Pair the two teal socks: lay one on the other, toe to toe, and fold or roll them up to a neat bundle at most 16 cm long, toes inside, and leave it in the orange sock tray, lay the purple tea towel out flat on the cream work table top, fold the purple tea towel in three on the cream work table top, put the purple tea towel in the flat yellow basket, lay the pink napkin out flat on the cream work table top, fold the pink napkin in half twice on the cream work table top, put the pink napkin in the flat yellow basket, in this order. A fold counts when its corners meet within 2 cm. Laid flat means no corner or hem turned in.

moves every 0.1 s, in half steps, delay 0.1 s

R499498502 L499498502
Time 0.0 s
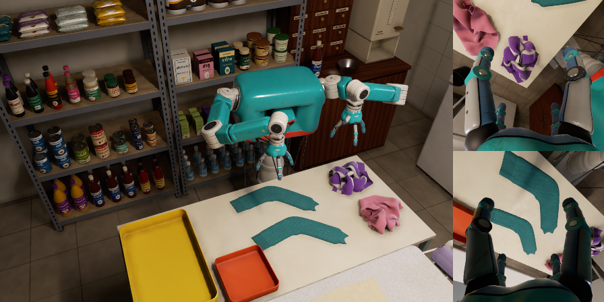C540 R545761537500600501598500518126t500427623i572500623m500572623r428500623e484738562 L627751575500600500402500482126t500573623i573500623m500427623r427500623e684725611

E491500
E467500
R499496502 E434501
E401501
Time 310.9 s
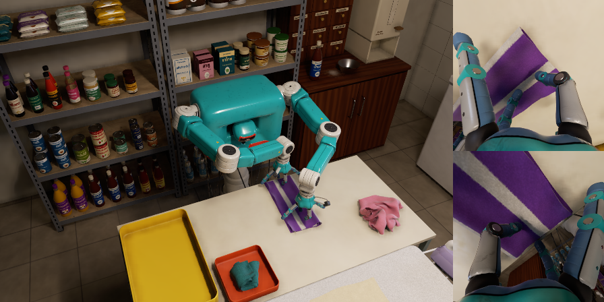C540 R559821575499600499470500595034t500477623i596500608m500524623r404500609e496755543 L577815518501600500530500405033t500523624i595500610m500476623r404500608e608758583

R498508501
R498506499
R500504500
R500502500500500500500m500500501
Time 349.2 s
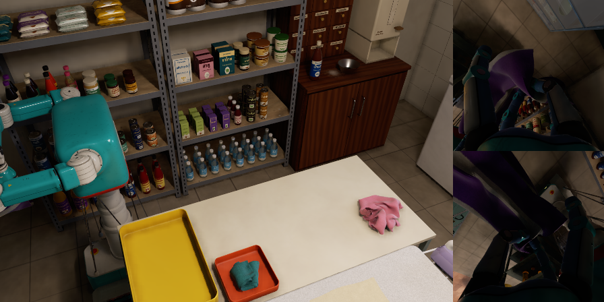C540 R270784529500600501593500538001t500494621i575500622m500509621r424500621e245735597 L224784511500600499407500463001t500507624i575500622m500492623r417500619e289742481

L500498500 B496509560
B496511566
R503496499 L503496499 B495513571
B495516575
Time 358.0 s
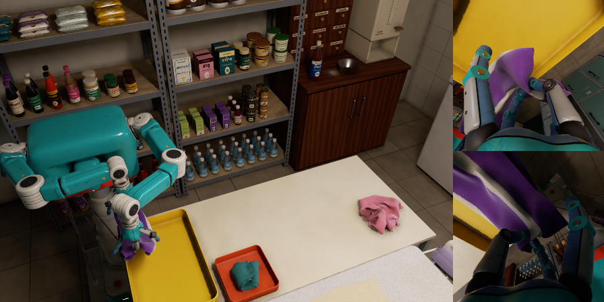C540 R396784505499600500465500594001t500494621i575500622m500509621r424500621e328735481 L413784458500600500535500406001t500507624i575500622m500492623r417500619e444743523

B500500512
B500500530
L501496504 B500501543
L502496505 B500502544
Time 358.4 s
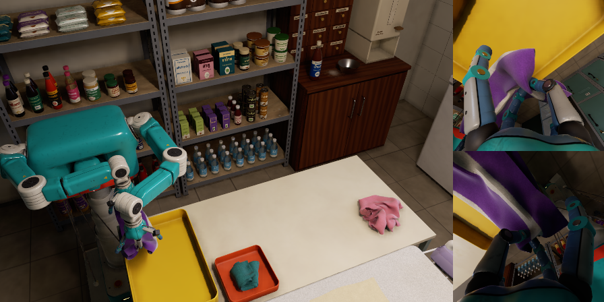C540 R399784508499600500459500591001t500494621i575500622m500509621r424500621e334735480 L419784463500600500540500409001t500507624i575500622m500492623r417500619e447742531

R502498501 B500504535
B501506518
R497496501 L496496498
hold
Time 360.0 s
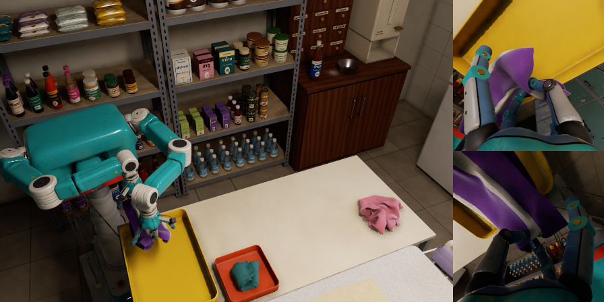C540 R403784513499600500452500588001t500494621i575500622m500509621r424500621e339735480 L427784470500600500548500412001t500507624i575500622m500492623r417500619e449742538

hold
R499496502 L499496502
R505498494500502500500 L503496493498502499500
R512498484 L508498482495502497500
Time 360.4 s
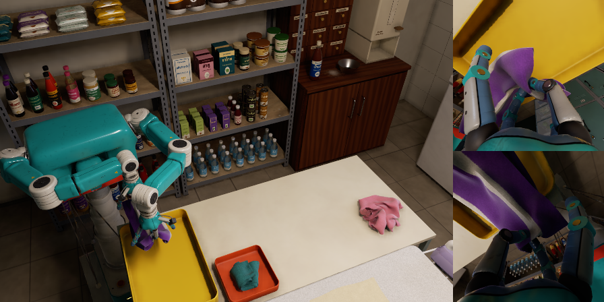C540 R404784513499600500452500588001t500494621i575500622m500509621r424500621e340735480 L427784469500600500548500412001t500507624i575500622m500492623r417500619e449742537

R519498474501504498500 L514500471493504497500
R523498469499506497500 L517498464491506496500
R524498467499506497500 L515498463489506495500
R525498470501506498500 L514498465489506495500
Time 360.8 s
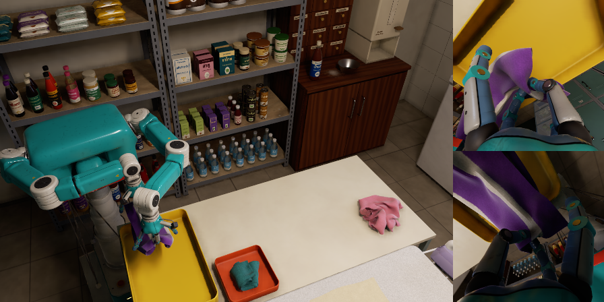C540 R407785507500600500455500589001t500494621i575500622m500509621r424500621e340736481 L430785463502600495545495411001t500507624i575500622m500492623r417500619e446742535

R526500472501506498500 L513498468489506495500
R524502476499506497500 L514500471489506495500
R520500476499506497500 L511500476489506495500
R517500477499506497500 L508502477489506495500
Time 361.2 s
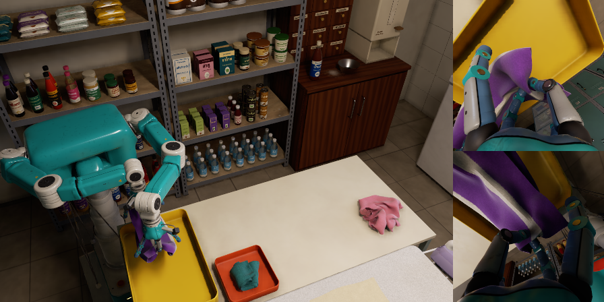C540 R413785501501600500459500591001t500494621i575500622m500509621r424500621e342737483 L434785455505599488540486410001t500507624i575500622m500492622r417500619e443742533

R514506480502504496500 L507508479491506496500
R513514482 L508518482
R510524483501502498500 L508524484496502498500
R508532488499504497500 L506530487495502497500
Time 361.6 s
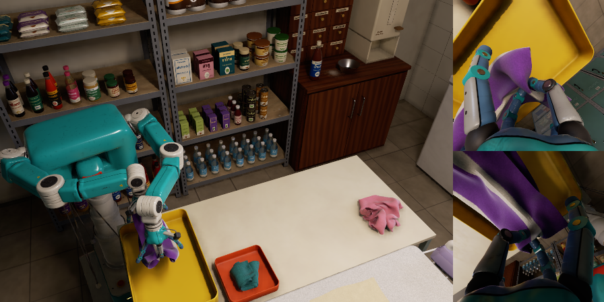C540 R417788496503600501462500592001t500494621i575500622m500509621r424500621e344739484 L436789450507598482536480409001t500507624i575500622m500492622r417500619e440744531

R504534495 L505530494
R502532501 L501530498
R499530502499500502500 L498528499
R499526502 L497526501
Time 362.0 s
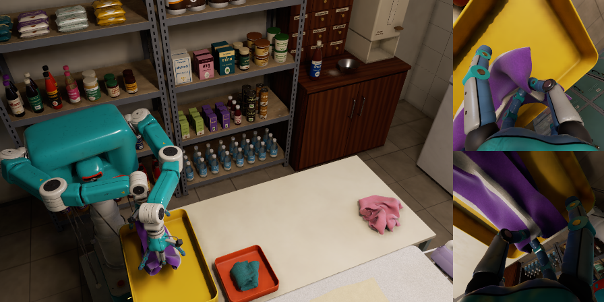C540 R418795494504600501463501593001t500494621i575500622m500509621r424500621e344743484 L437795448508598480536478409001t500507624i575500622m500492622r417500619e440747531

R499520502499500502500 L499520502
R499514502 L499514502
R499506502e499498502 L499506502
hold
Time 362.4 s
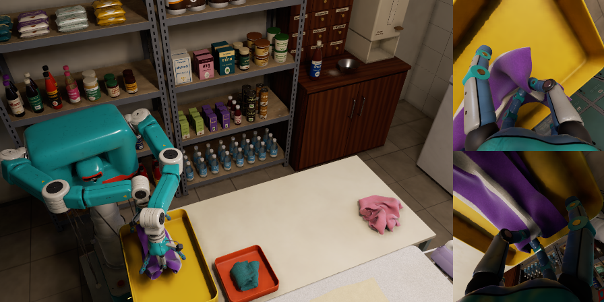C540 R418800494503600501463500593001t500494621i575500622m500509621r424500621e344745485 L437800448508598479536478409001t500507624i575500622m500492622r417500619e440749531

hold
hold
L499496502
hold
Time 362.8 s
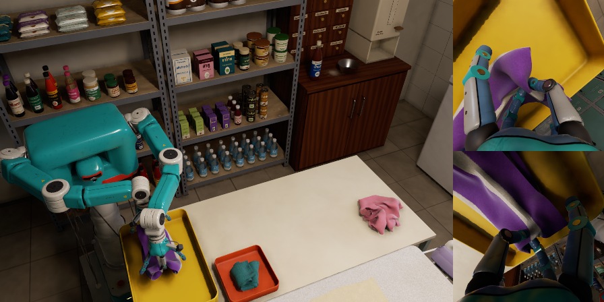C540 R418800494503600501463500593001t500494621i575500622m500509621r424500621e344745485 L437801448508598480536478409001t500507624i575500622m500492622r417500619e440749531

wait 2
L499498502
R498494499 L497504501
R499492497 L495510502
R499490493499500502500 L492518503502500501500
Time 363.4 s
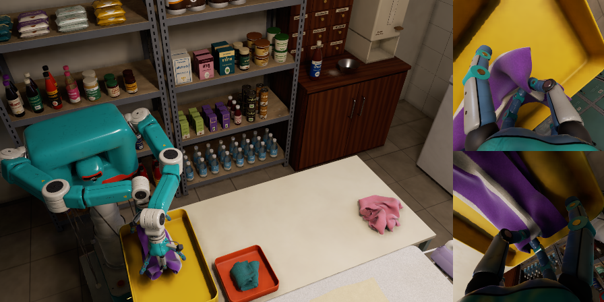C540 R418800494503600501463500593001t500494621i575500622m500509621r424500621e344745485 L437801448508598479536478409001t500507624i575500622m500492622r417500619e440750531

R497490492 L489522504
R496492494499500502500 L491524505502500501500
R496494494 L495524506502500501500
R496496494499500502500 L498524508502500501500
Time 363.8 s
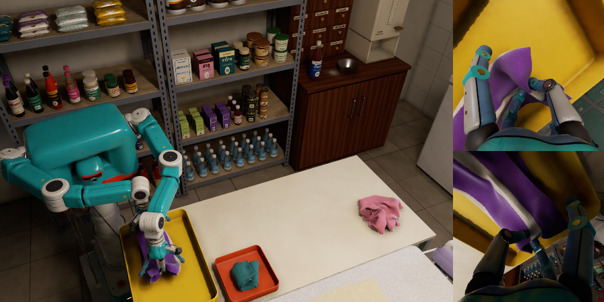C540 R417799492502600500463500593001t500494621i575500622m500509621r424500621e344744485 L435806449507598481536479409001t500507624i575500622m500492622r417500619e439752531

R495498496498500504500 L499522506502500501500
R496500498 L498518504
R498500499 L499512502
hold
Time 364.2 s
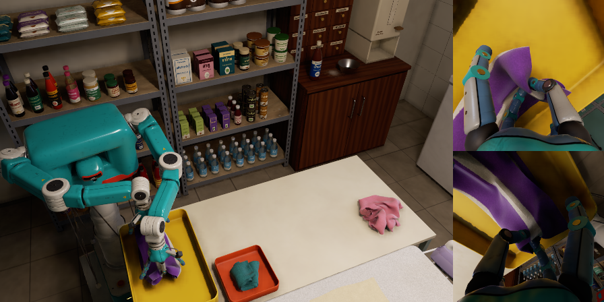C540 R417799491500600499463500593001t500494621i575500622m500509621r424500621e345744485 L435812450507598482536481409001t500507624i575500622m500492622r417500619e439755531

L499498502
hold
hold
R498502504 L500500500
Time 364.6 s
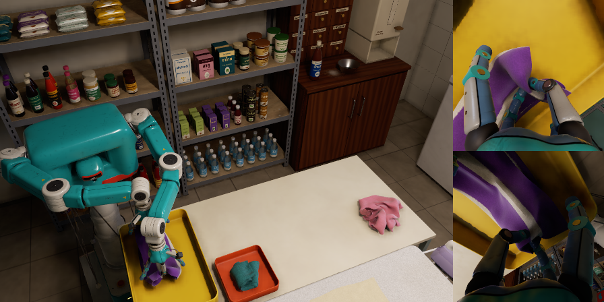C540 R417799491500600499463500593001t500494621i575500622m500509621r424500621e345744485 L435813450507598482536481409001t500507624i575500622m500492622r417500619e439755531

R498506504 L500504500
R498510504501500498500 L499506497
R498514504 L502508496
R498516504502500496500 L502510496
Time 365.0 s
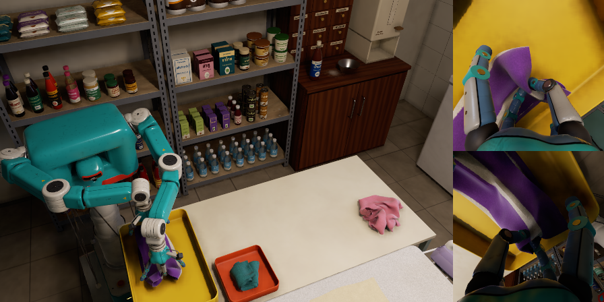C540 R417801491500600500463500593001t500494621i575500622m500509621r424500621e344746485 L435814449507598482536481409001t500507624i575500622m500492622r417500619e438756531

R499518506 L502510496
R499518506499500497500 L500508496498500499500
R497518505499500497500 L500506496
R497516505501500498500 L503506495499500497500
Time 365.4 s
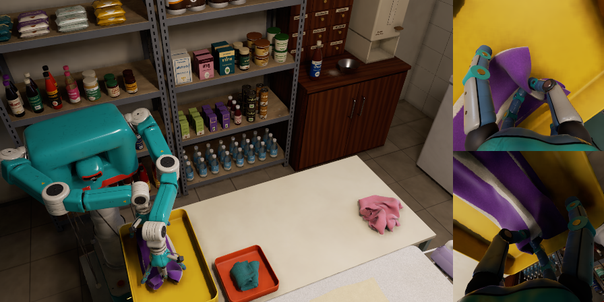C540 R417806492502600500463501593001t500494621i575500622m500509621r424500621e343749484 L435817448507598481536480409001t500507624i575500622m500492622r417500619e436758530

R500516504501500498500 L501508494496500498500
R499516506501500498500 L501506494
R499514506501500498500 L504504497498500499500
R497510505 L502502496
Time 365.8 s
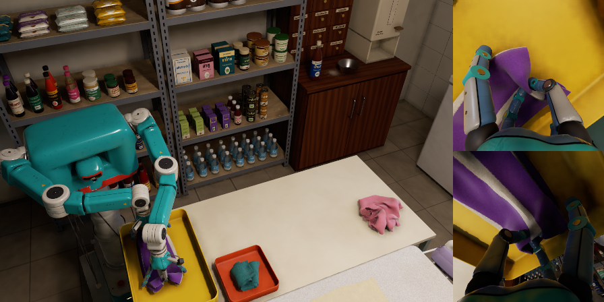C540 R417810493504600501463500593001t500494621i575500622m500509621r424500621e343751483 L436819446508598480536479409001t500507624i575500622m500492622r417500619e434758529

R497506505 L501500498
hold
hold
hold
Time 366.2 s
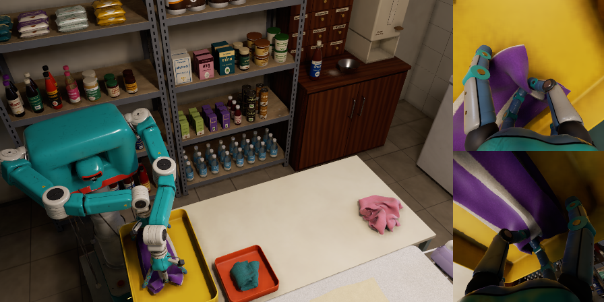C540 R417812493504600501463500593001t500494621i575500622m500509621r424500621e343752483 L436819446508598480536478409001t500507624i575500622m500492622r417500619e433759529

hold
R498502504 L500498500
R498506504 L498498499498500499500
R497512505 L499498497
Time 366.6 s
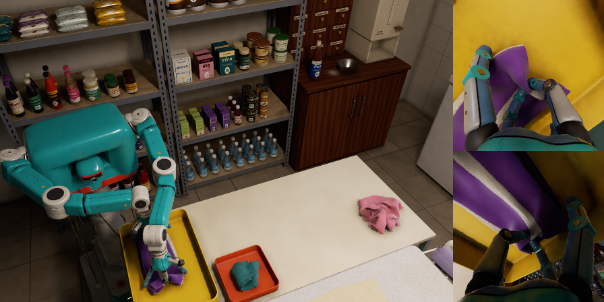C540 R416812494504600501463500593001t500494621i575500622m500509621r424500621e343752483 L437820446508598480536478409001t500507624i575500622m500492622r417500619e432759529

R498514508 L501500498
R498516508 L501500498
R497518505 L501498498498500499500
R497518505 L501498498
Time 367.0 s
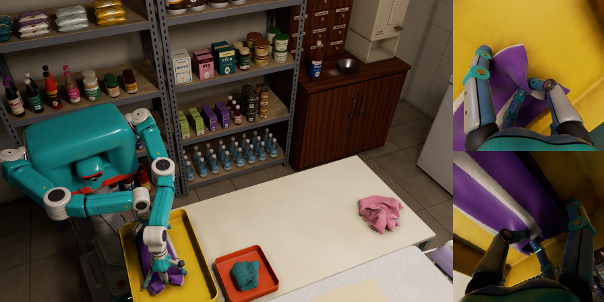C540 R416816495504600501463500593001t500494621i575500622m500509621r424500621e343755484 L437820445508597479536477409001t500507624i575500622m500492622r417500619e431759528

R499516506 L500500500
R499512506 L500500500
R498508504 L500498500498500499500
hold
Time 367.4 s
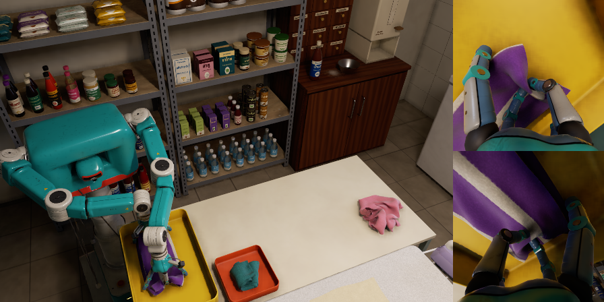C540 R416820496504600501463500593001t500494621i575500622m500509621r424500621e343757484 L437821444509597478535477409001t500507624i575500622m500492622r417500619e431759528

hold
hold
R498498504 L500496500r497500498
R497496505t500502498i506500498m500494496r495500498 L501496498t500497497i505500497m500504497r496500498
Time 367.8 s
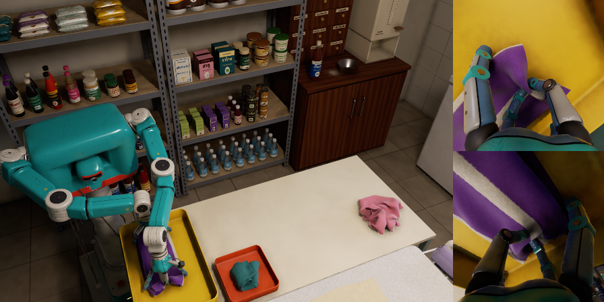C540 R416820496504600501463500593001t500494621i575500622m500509621r424500621e343757484 L437820444509597478535476410001t500507624i575500622m500492622r417500619e431759528

R497496507t500490501i514500493m500506500r489500494 L500494496498500499500t500510499i514500492m500491500r491500493
Rt500483502i516500491m500515502r485500491 L500494496t500518500i515500491m500483501r493500495
R498496504t500483501i511500492m500517502 L500494496498500499500t500518500i515500490m500482501r490500492
Rt500490501i506500495m500511502r491500493 Lt500511500i510500493m500487501r493500494
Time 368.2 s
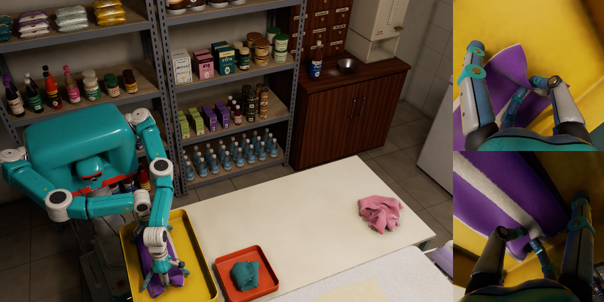C540 R416820497504600501463500593022t500481623i589500614m500517622r413500615e343757484 L437820443509597477535475410024t500520623i588500615m500482623r410500613e429759527

R499496502i504500497r493500495 L500496500498500499500m500494500
Lt500501500r497500497
Rr497500498 Lr498500498
Ri503500497
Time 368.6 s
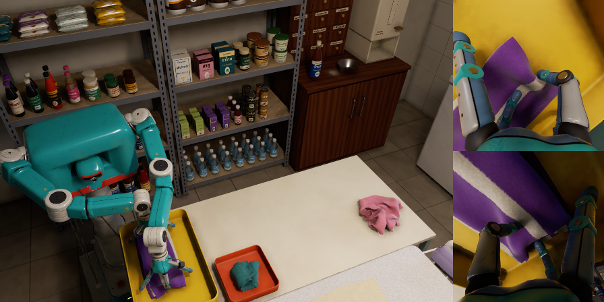C540 R416820497504600501463500593036t500475623i593500612m500524623r404500609e343757484 L437820443510597476535474410040t500527623i596500609m500473623r407500611e429759527

R499496502i503500497 L499496502
R499490502i503500497 L499490502r498500498
R499482502i502500498 L500482500
R498472499 L499472497
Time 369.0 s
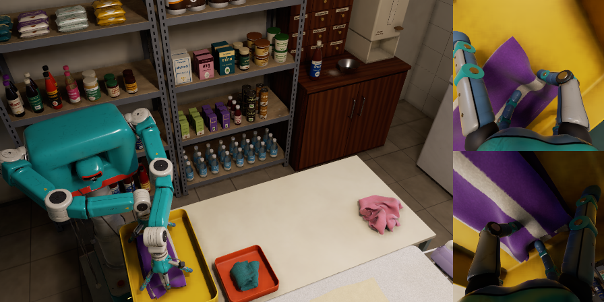C540 R416819497504600501463500593036t500475623i593500612m500524623r404500609e343756484 L437819443510597476535475410040t500527623i596500609m500473623r407500612e430759527

R498466499 L499466497r498500498
R498462499i504500496 L500464500
R497462501 L501460503r498500498
R495460502 L502458505
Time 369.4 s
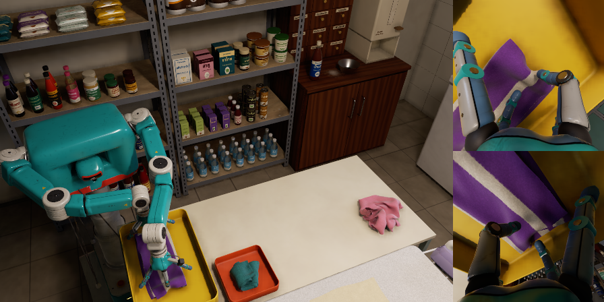C540 R416813496504600501463501593036t500475623i592500612m500524623r404500609e342753483 L438813442510597476535474410040t500527623i596500609m500473623r409500613e430755527

R492458503499500502500 L503460508
R488460501 L503460508
R488462503 L505460509
R490468502 L502468510
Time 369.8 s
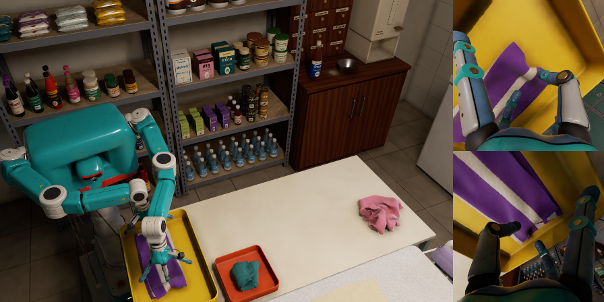C540 R414804497503600501463501593036t500475623i592500612m500524623r404500609e341748481 L439804443510597476535474410040t500527623i596500609m500473623r410500614e435750529

R492478503 L503478508
R496488503499500502500 L502486505
hold
hold
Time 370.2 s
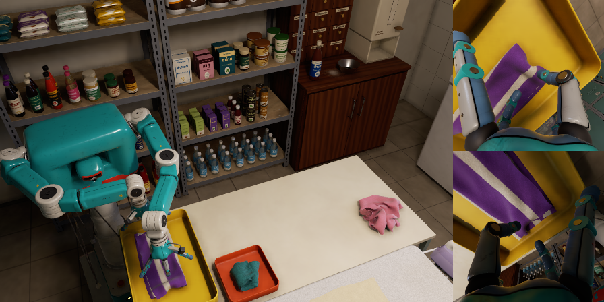C540 R413800497503600500463501593036t500475623i592500612m500524623r404500609e341746480 L439800444510597476535474410040t500527623i596500609m500473623r410500614e437749530

hold
R486494502500504500500 L497494505502500501500t500492500m500508500r494500495
R470490504500506500500 L495492511504500502500t500488500m500512500
R454486503500510500500 L492488516505500503500t500488500m500512500
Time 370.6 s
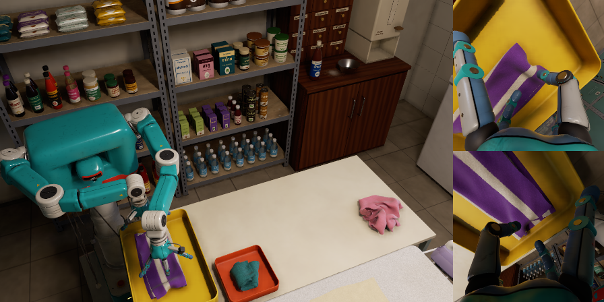C540 R412800497502600500464500593036t500475623i592500612m500524623r404500609e340746479 L439800445509597477535475410037t500525623i596500609m500474623r409500613e437749530

R445484505499514502500e462488463 L489488524507500503500t500495499m500505499
R438482504499516502500 L489490528507500503500t500495498i499500501m500507497r500500499
R437482504501516503500 L487492532507500503500t500497500i500500499m500503500r499500499
R439482503501516503500 L485494533509500504500t500497501m500503501r499500499
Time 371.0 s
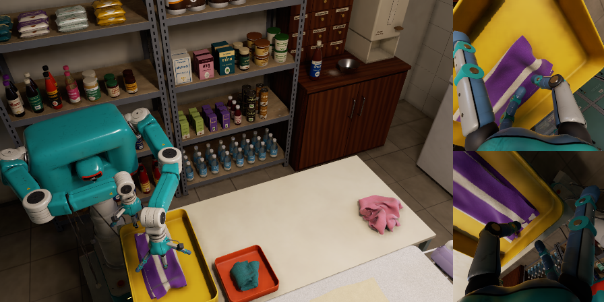C540 R401797498502600500473501596036t500475623i592500612m500524623r404500609e332744471 L437799449507598482536480409015t500514622i596500609m500485622r405500609e440748531

R441482503499516502500 L484496534510500502500t500498501i501500499m500502501e519508511
R441484503499516502500e460490472 L487496538508500502500t500497499i502500499m500504498r501500501
R440486501501516503500 L486496540507500503500t500499500m500502500r501500500
R442486497501516503500 L483494541509500504500i502500498r500500499
